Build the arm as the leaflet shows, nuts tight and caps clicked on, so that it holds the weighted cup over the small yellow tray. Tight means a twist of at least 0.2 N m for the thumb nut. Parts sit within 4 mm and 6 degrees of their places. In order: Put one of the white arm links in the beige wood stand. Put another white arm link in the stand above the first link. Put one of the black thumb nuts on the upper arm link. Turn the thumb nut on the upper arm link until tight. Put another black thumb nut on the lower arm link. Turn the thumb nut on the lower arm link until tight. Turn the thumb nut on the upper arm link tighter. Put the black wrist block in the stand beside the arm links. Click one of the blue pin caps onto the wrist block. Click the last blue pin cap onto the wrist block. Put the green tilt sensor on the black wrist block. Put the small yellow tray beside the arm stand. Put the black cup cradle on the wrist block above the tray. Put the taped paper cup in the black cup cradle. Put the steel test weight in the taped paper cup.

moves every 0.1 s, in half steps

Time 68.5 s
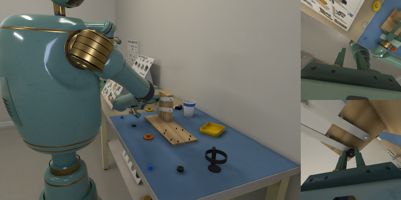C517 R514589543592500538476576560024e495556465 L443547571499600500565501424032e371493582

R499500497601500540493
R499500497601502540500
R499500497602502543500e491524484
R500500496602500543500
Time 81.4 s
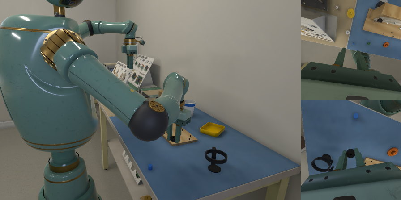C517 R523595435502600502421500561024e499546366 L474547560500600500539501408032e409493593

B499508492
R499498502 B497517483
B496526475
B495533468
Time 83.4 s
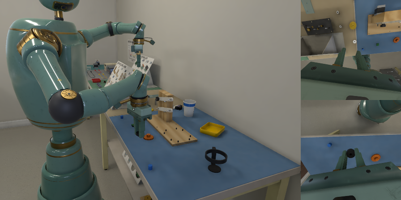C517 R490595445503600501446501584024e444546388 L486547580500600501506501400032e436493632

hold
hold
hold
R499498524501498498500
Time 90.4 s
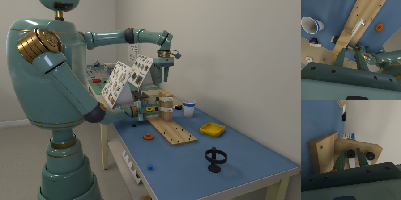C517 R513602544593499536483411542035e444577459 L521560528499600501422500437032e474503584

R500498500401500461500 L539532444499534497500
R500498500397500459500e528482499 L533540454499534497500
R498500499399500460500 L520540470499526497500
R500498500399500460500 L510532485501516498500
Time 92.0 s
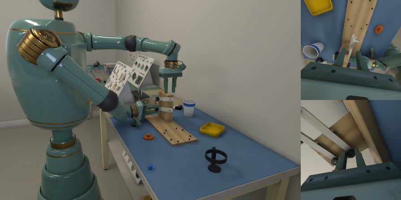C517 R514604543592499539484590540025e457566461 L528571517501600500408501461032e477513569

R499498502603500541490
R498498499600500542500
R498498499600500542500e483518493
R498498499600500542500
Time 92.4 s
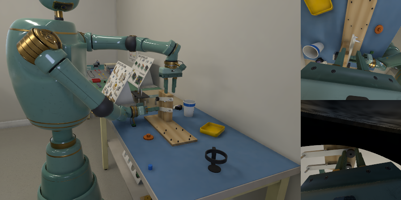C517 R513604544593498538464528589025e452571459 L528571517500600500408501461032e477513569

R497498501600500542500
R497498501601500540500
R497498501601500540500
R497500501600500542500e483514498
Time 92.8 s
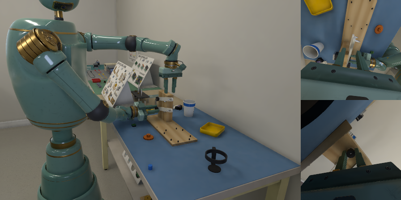C517 R513603544593499537468448579025e447575458 L528571517501600500408501461032e477513569

R497498501603500541500
R497498501588500535515
R497498501515500506509
R497500501438500476500
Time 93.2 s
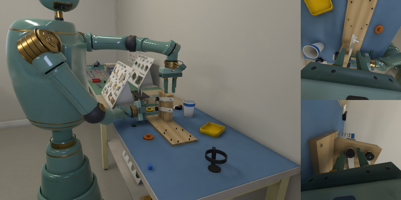C517 R513602544593499536482411543034e444577458 L528571517501600500408501461032e477513570

R501502498404500463500e523484499
R500500500399500460500
R500500500397500459500
R500500500399500460500
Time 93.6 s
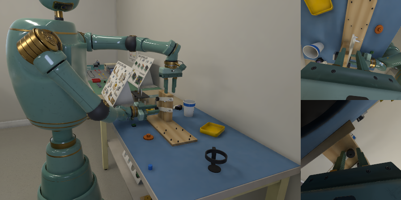C517 R513603544593499537464473589034e449574458 L528571517501600500408501461032e477513570

R500498500400500458500e525480504
R500498500400500458500
R500498500399500460500
R500500500399500460500
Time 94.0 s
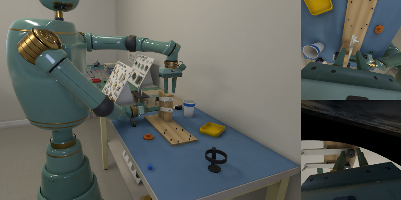C517 R513604544592499538468552579034e453569459 L528571517501600500408501461032e477513570

R500500500399500460500e523474512
R500498500399500460500
R499498502399500460500
R499500502414500466485
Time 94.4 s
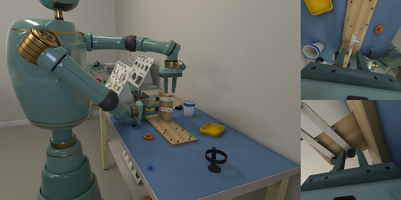C517 R514604543592500539493598517034e458564462 L528571517501600500408501461032e477513569

R500500500485502494500
R498498499561500526500
R498498499595500539500e486520488
R498498499601500540500
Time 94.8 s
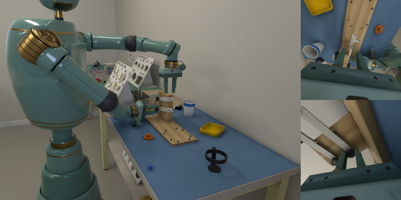C517 R514604543592500539483590540025e457566461 L528571517501600500408501461032e477513569

R498498499603500541491
R498500499603500541500
R498500499603500541500
R498500499600500542500e481518492
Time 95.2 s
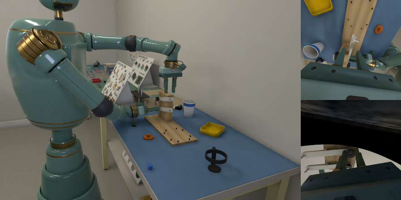C517 R514604544593498538464528589025e452571459 L528571517501600500408501461032e477513569

R498500499600500542500
R498500499600500542500
R497500501601500540500
R497500501601500540500e480514499
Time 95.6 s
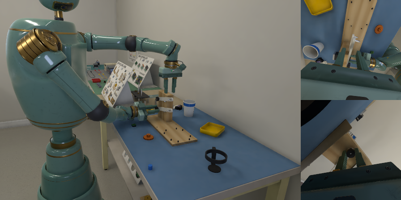C517 R513603544593498537468448579025e447575458 L528571517501600500408501461032e477513570

R497500501600500542500
R497500501595500539500
R497500501558500524500
R497500501520500509500
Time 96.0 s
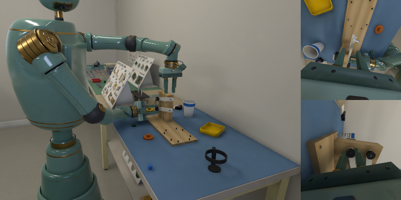C517 R514602544593499536487406531025e443577459 L528571517501600500408501461032e477513570

hold
hold
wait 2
L497498501
hold
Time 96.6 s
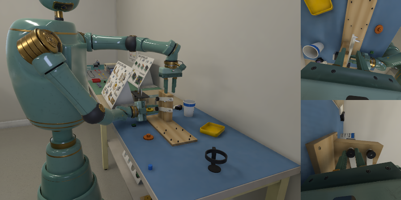C517 R514602544593499536488405529025e443577459 L528571517501600500408501461032e477513570

hold
hold
R497498501457500484514 L496520500500500500503
R497498501413500468510e522486498 L493542501500500500496
R497498501397500459500 L495554502
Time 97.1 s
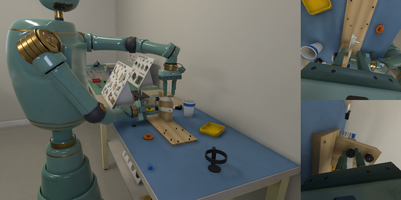C517 R514602544593499536477421557025e445576458 L527576517500600500408500461030e477515570

R497498501397498459500 L497556501500500500496
R497498501397498459500 L496554498
R498498499398500457500 L498550499
R500500500400500458500e526478507 L500544500
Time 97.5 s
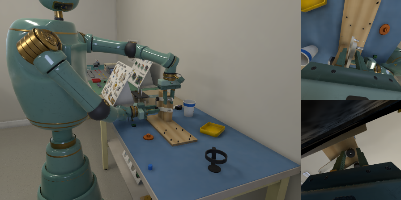C517 R513603544593498537463493592035e449573458 L527588518500600501408500461026e476523569

R499500502399500460500 L498540499500500500496
R500498500399500460500 L498530499
R500500500399500460500 L498520499
R500498500400500458500 L499510502
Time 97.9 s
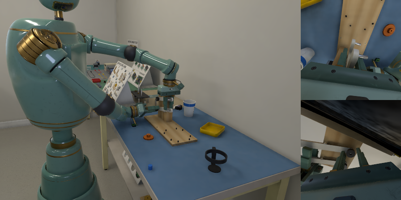C517 R513604544592499538473569567035e454568460 L527595517500600501408500461022e476527567

R500498500400500458500e523474512 L499506502
R500500500399500460500
R500500500412500465485 L500500500500500500485
R500500500485500494500 L500498500
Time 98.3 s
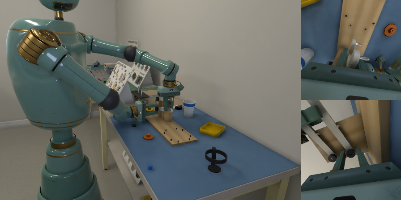C517 R514604543592499539500600502029e459563462 L527596518500600501408500461014e475527567

R500498500561500526500
R500498500597500540500
R500498500602500543500
R500500500602500543500e482520491 L500498500500500500497
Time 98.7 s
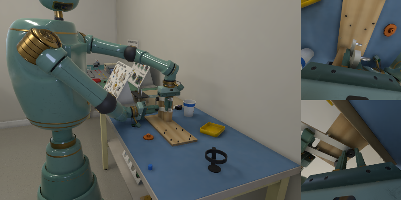C517 R514604543592499539477579557025e455568460 L527596517500600500408500461008e475527567

R500500500600500542490 L500498500500500500506
R500500500600500542500
R498500499600500542500
R498500499600500542500e481516497
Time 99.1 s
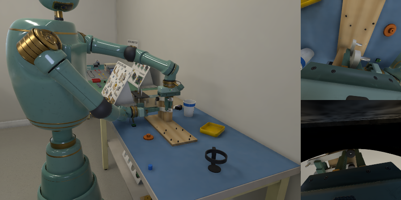C517 R513604544593498538463508592025e450572459 L527595518500600500408500461008e475527567

R497500501600500542500
R497500501600500542500
R497500501600500542500
R497500501600500542500
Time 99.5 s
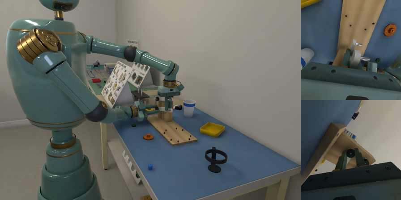C517 R513602544593499536473431567025e445576458 L527595518500600500408500461008e475527567

R497500501588500535514e487510500
R499500502517500507509
R499498502438500476500
R498498499402500462500
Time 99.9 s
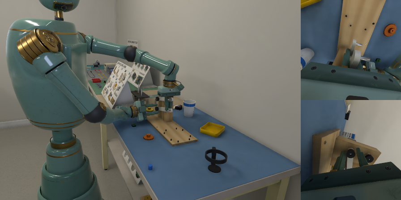C517 R513602545593499536477421557034e445576459 L527595518500600500408500461008e476527567

R499500497397500459500
R500500500399500460500
R500498500399500460500e525478504
R499498502399500460500
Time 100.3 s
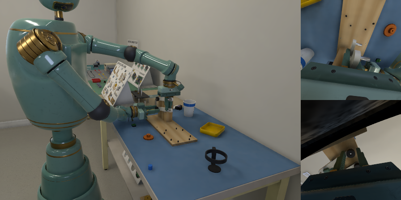C517 R513603544593499537463493592034e450573459 L527595518500600500408500461008e475527567

R500500500399500460500
R498500499400500458500
R500498500398500457500
R500498500399500460500e525476509
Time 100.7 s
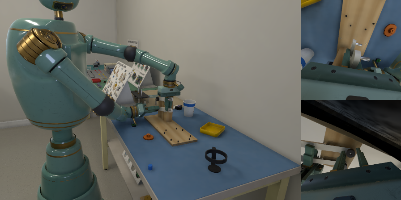C517 R514604544592498538473569567034e454569460 L527596518500600500408500461008e475527567

R500498500399500460500
R499498502399500460500
R499500502414502466485
R500500500485500494500
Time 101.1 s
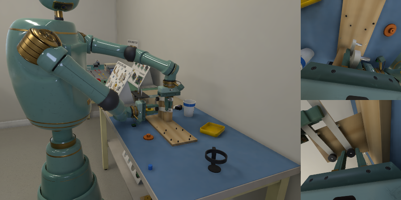C517 R514604543592500539499600502025e458564462 L527595518500600500408500461008e475527567

R498498499561500526500e493510492
R498498499595500539500
R498498499603500541492
R498500499603500541500
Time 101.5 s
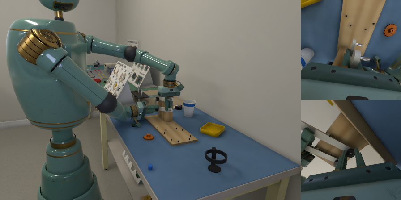C517 R514604544592499539477579557024e455567460 L527595518500600500408500461008e475527567

R498500499603500541500
R498500499602500543500
R498502499600500542500e483516493
R498502499601500540500
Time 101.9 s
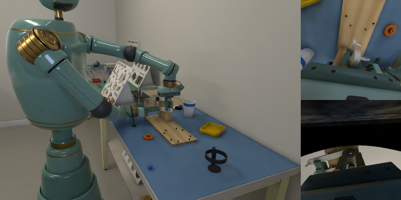C517 R513603544593498537463508592024e451572459 L527595518500600500408500461008e475527567

R497502501603500541500
R497500501602498543500
R497500501602498543504
R497500501602500543500e480512499
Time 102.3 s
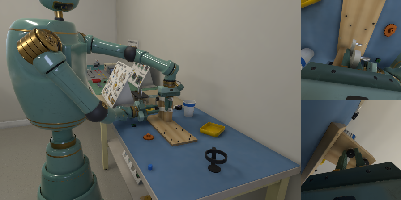C517 R513602544593498537472431567024e446576458 L527596518500600500408500461008e475527567

R497500501587500537514
R497500501514500507511
R498500499438500476500
R499498497405500461500
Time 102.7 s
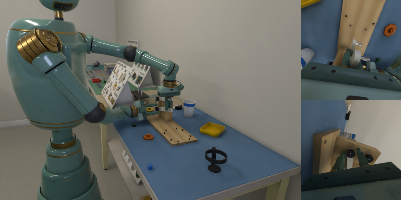C517 R513602544593499537477421557035e445576458 L527595518500600500408500461008e475527567

R498500499400500458500
R500500500397500459500e525482504
R499498502397500459500
R500498500400500458500
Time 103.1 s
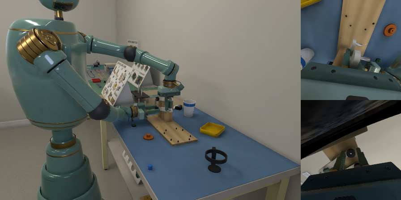C517 R513603544593499538462493592035e450573458 L527595518500600500408500461008e475527567

R498500499400500458500
R500498500399500460500e526478507
R500498500399500460500
R500498500399500460500
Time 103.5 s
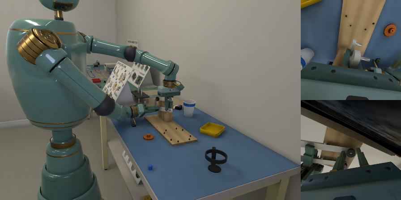C517 R514604543592499539473569567035e454568460 L527595518500600500408500461008e475527567

R500498500399502460500
R499498502400500458500e521474516
R499500502405500461500
R500500500441500478500
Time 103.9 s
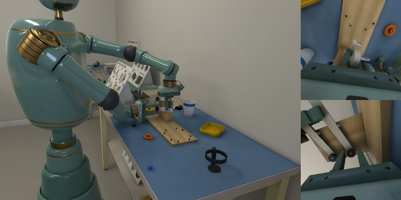C517 R514604543592499539501600500035e458563462 L527595518500600500408500461008e475527567

R500498500480500494500
R498498499
hold
R498500499508500502485
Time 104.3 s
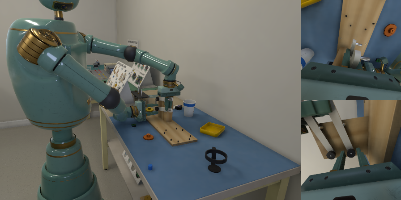C517 R514604542592500539504600491035e459563462 L527595518500600500408500461008e475527567

R500500500543500516500 L498496499
R500498500582500534500 L498494499
R500498500598500541500
R497498501601500540500 L500494500
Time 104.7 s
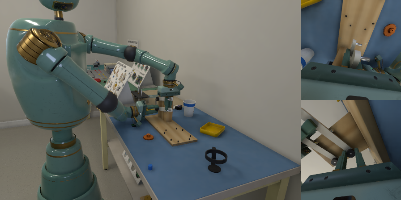C517 R514604543592500539483590541025e456567460 L527595518500600500408500461008e475527568

R497498501601500540500e482520495
R497498501601500540490
R497500501600500542500
R498500499602500543500
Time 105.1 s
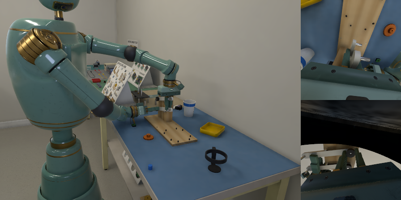C517 R513604544593498538464528589024e452571459 L527595518500600500408500461008e475527568

R497500501602500543500
R497502501601500540500e480516499
R497502501601500540504
R497502501600500542500
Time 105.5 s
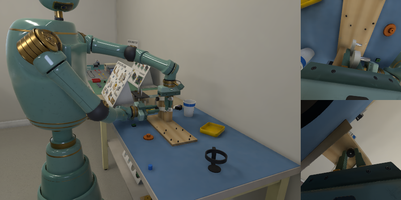C517 R513603544593498537468448579024e447575458 L527595518500600500408500461008e476527568

R497500501602498543500
R497500501587498537515
R497500501514500507511
R498500499439500474500e516488499
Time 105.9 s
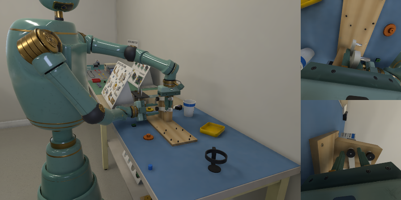C517 R513602544593499536483412544035e443577458 L527595518500600500408500461008e476527568

R498498499405500461500
R500500500399500460500
R500500500399500460500 L498498499
R500498500399500460500e526480502
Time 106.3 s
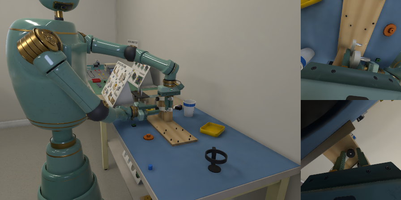C517 R513603544593498537464472589035e448574458 L527595518500600500408500461008e475527567

R499498502397500459500
R499498502398500457500
R500500500399500460500
R500498500399500460500e524478506
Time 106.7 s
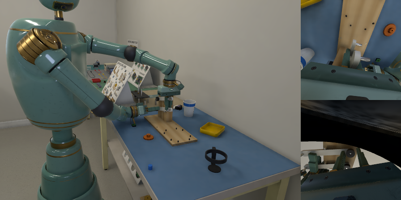C517 R514604544592499538468552579035e453570459 L527595518500600500408500461008e475527567

R498498499399500460500
R499500497399500460500
R498500499399500460500
R500498500412500465485e519476515
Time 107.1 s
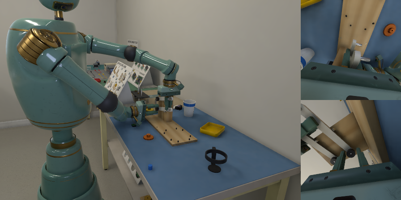C517 R514604543592500539493598517035e457565461 L527595518500600500408500461008e475527567

R500498500485500494500
R500498500561500526500
R500498500598500538500
R500498500603500541500
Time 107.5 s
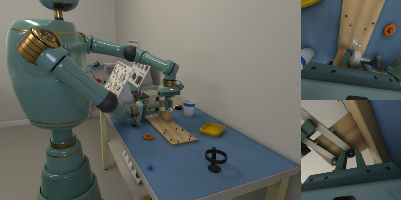C517 R514604543592499539484590541025e456567461 L527595518500600500408500461008e475527567

R498498499603500541500
R498498499601500540490e483518493
R498498499600500542500
R498498499600500542500
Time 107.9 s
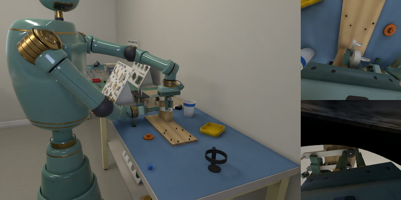C517 R513604544592498538464528589025e452571459 L527595518500600500408500461008e476527567

R498498499600500542500
R497498501600500542500
R497498501601500540500
R497498501601500540500e481512501
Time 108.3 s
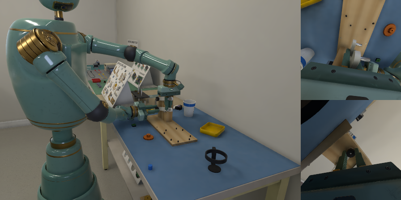C517 R513603544593499537468448579024e446575458 L527595518500600500408500461008e476527568

R497500501603500541500
R497500501588500535514
R497500501515500506510
R497500501438500476500
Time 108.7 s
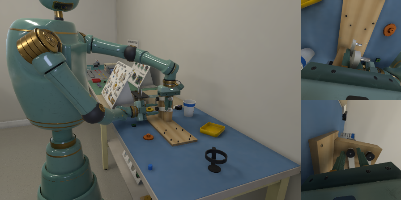C517 R513602544593499536482412543034e443577459 L527595518500600500408500461008e475527567

R498500499404500463500e524486497
R499500497399500460500
R500498500400500458500
R500498500400500458500
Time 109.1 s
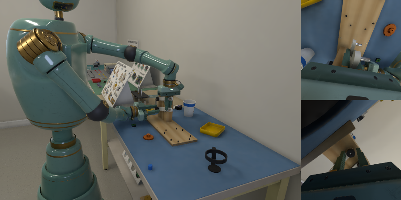C517 R513603544593498537464472589034e448574458 L527595518500600500408500461008e476527567

R500498500399500460500e525480504
R500498500399500460500
R500498500397500459500
R498500499399500460500
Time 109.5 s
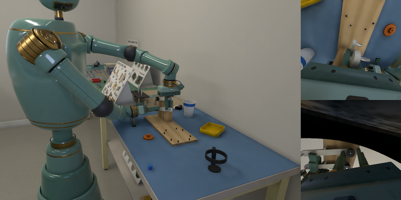C517 R513604544592499538468553579034e453570459 L527595518500600500408500461008e476527567

R498500499399500460500
R498500499400500458500e523476512
R500498500400500458500
R500498500399502460500
